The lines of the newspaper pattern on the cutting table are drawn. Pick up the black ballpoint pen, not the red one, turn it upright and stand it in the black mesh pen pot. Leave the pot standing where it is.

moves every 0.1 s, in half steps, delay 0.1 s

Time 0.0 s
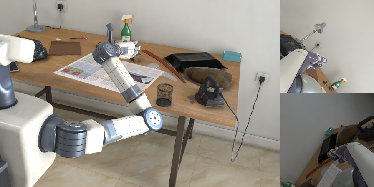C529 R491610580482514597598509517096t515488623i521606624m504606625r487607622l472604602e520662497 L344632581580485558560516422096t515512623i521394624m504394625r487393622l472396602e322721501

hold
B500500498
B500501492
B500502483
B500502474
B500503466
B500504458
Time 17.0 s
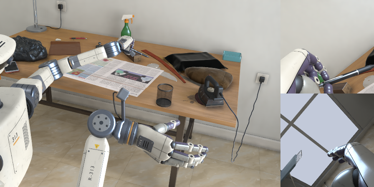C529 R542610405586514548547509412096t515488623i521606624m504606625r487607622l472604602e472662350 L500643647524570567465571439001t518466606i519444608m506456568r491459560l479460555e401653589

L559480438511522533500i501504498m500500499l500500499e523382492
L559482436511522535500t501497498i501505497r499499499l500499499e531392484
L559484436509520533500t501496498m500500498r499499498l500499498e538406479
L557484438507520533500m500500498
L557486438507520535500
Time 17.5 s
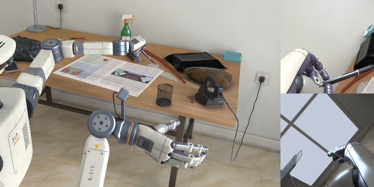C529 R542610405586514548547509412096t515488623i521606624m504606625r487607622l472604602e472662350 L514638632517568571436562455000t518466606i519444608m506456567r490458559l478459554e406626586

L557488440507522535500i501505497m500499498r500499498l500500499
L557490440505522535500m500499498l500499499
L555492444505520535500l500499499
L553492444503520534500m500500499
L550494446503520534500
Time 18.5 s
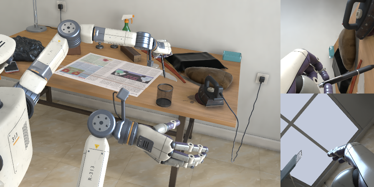C529 R542610405586514548547509412096t515488623i521606624m504606625r487607622l472604602e472662350 L539635605500568573402514488001t518466606i519444608m506455564r490457557l478458552e433600567

L526504472499510518500m500501502r500501502
L522504478499506510500
L513502485500504504500
hold
hold
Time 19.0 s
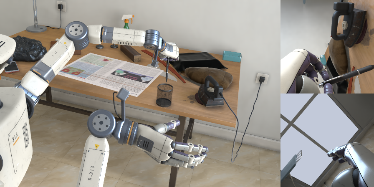C529 R542610405586514548547509412096t515488623i521606624m504606625r487607622l472604602e472662350 L546635598496568574400499496000t518466606i519444608m506456567r490459560l479459554e441599561

hold
hold
L500512504
L497526508
L497546508
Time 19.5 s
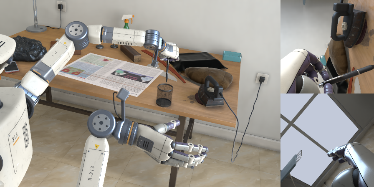C529 R542610405586514548548509412096t515488623i521606624m504606625r487607622l472604602e472662350 L546636598497568574400499497000t518466606i519444608m506456567r490459560l479459554e441599561

L500558504
L500564500
L500568500
L500566502
L500566502
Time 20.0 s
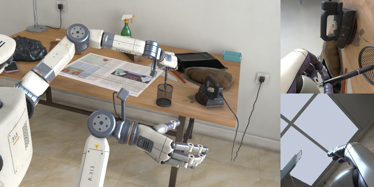C529 R542610405586514548548509412096t515488623i521606624m504606625r487607622l472604602e472662350 L546649599497568574400499497000t518466606i519444608m506456567r490459560l479459554e441603563

L500556500
L500546498
L500532498
L500524500
L500512502
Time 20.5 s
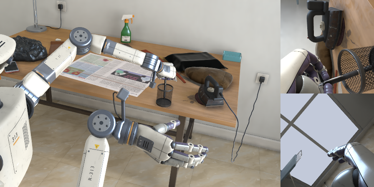C529 R542610405586514548547509412096t515488623i521606624m504606625r487607622l472604602e472662350 L546663599497568573400499497000t518466606i519444608m506456567r490459560l479459554e443607565

hold
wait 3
L500502500
hold
L500504500
hold
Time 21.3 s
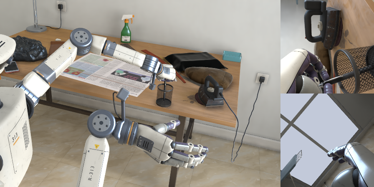C529 R542610405586514548548509412096t515488623i521606624m504606625r487607622l472604602e472662350 L546664599497568573400499497000t518466606i519444608m506456567r490459560l479459554e444607565

L500504500
hold
L500504498
L500500500
hold
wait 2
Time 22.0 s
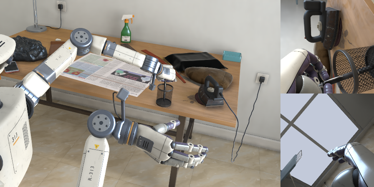C529 R542610405586514548548509412096t515488623i521606624m504606625r487607622l472604602e472662350 L546665599497568573400499497000t518466606i519444608m506456567r490459560l479459554e444607565

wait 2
Lt500499500i500502499m500500501l500500501
Lt500499500i500501500m500500501l500500501
Lt500502500i500498500m500500499l500500499
Lt500504500i500496500m500500499l500500499
Lt500508500i499490499m500500501r500500501l500500501
Lt499515501i498482499m500500504r500500502
Lt499511502m500500506r500500503l500500503
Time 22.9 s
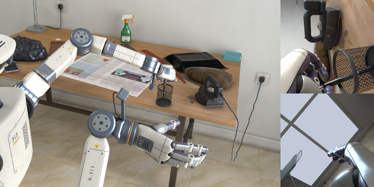C529 R542610405586514548548509412096t515488623i521606624m504606625r487607622l472604602e472662350 L546665599497568573400499497010t518472606i518437608m506457567r490459560l478459554e444607565

Lt499507500i498491500m500500505r500500503
hold
Lm500500502r500500502l500500502
L498496498
L496484496r500500502
L495468492r500501501l501501501
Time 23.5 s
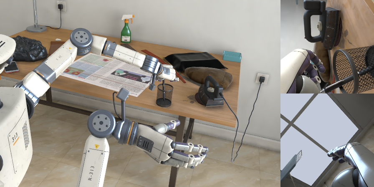C529 R542610405586514548548509412096t515488623i521606624m504606625r487607622l472604602e472662350 L545665599497568573400499497026t516481607i516425608m506457574r490459564l478460558e444607565

L489452485r500501501
L484440477r500501501
L475430464l500501501
L469426455
L464428449
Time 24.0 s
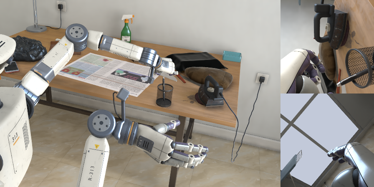C529 R542610405586514548548509412096t515488623i521606624m504606625r487607622l472604602e472662350 L542653594497568573400499497026t516481606i516425608m506457574r490460566l479461559e439602565

L462438447
L462450449
L467462455
L477474464
L484486475l501500500
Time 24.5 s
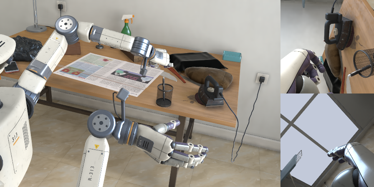C529 R542610405586514548548509412096t515488623i521606624m504606625r487607622l472604602e472662350 L533638582497568574400499497026t516481606i516425608m506457574r490460566l478461560e430594564

L493494487
hold
L500500502
hold
hold
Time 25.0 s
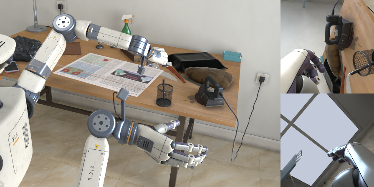C529 R542610405586514548548509412096t515488623i521606624m504606625r487607622l472604602e472662350 L531636578497568573400499497026t516481606i516425608m506457574r490460566l479461560e429592563

hold
hold
hold
hold
hold
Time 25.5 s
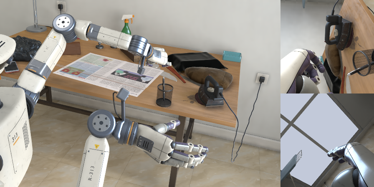C529 R542610405586514548548509412096t515488623i521606624m504606625r487607622l472604602e472662350 L531636578497568573400499497026t516481606i516425608m506457574r490460566l479461560e429592563

done
